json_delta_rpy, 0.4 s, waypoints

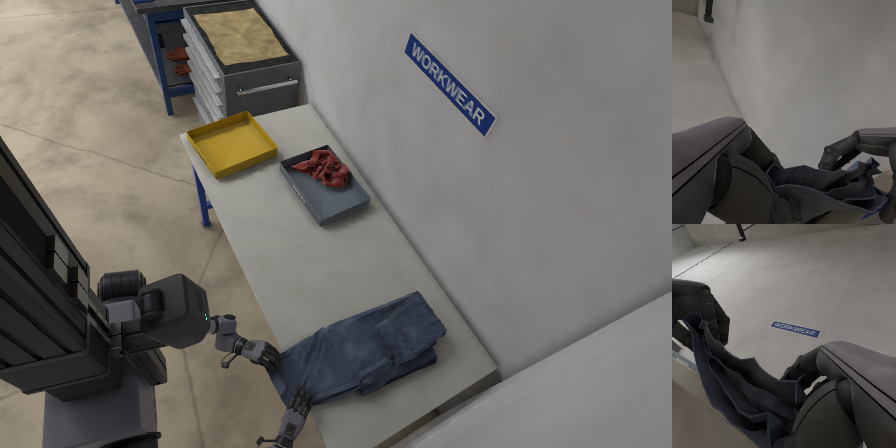R 481 -44 802, 54 72 -44, 27 35 90, 74, tips 15 4 124, 25 93 126, 5 95 125, -15 95 122, -38 95 107. L 425 72 833, 70 -60 -39, -30 24 -92, 2, tips 15 -35 125, 21 -52 126, 5 -52 126, -11 -49 123, -28 -48 109. Base. Camera 273 -341 2415, 29 51 -81, 94 -29 16

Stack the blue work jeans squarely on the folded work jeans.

{"right": {"position": {"x": -1.4, "y": 0.2, "z": 7.0}, "rotation": {"roll": -0.1, "pitch": 0.2, "yaw": 0.0}, "grip": 0.61, "thumb": {"thumb_x": 0.0, "thumb_y": 8.8, "thumb_z": 0.0}, "index": {"index_x": -0.3, "index_y": -7.8, "index_z": 0.0}, "middle": {"middle_x": 0.0, "middle_y": -8.3, "middle_z": 0.0}, "ring": {"ring_x": 0.3, "ring_y": -8.2, "ring_z": 0.0}, "little": {"little_x": 1.6, "little_y": -6.6, "little_z": 2.1}}, "left": {"position": {"x": -1.8, "y": 0.3, "z": -0.5}, "rotation": {"roll": -0.1, "pitch": 0.2, "yaw": 0.0}, "grip": 0.00, "thumb": {"thumb_x": 5.0, "thumb_y": -40.3, "thumb_z": -20.7}, "index": {"index_x": -2.0, "index_y": 22.7, "index_z": -10.9}, "middle": {"middle_x": 0.0, "middle_y": 11.1, "middle_z": -6.0}, "ring": {"ring_x": 0.7, "ring_y": 2.4, "ring_z": -1.1}, "little": {"little_x": -0.2, "little_y": -0.5, "little_z": 0.0}}, "base": {"forward": -0.2, "left": 0.0, "turn_left": 0.0}}
